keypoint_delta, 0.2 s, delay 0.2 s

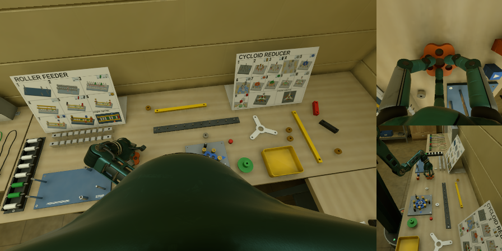R -283 773 243, -1 100 0, -44 0 -90, 23, tips 0 -17 150, 18 10 151, -18 10 151. Base. Camera 792, 0 88 48, 100 0 0

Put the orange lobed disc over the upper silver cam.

R501485500494500487506500514t500517491i474485483m527485483 B500500500
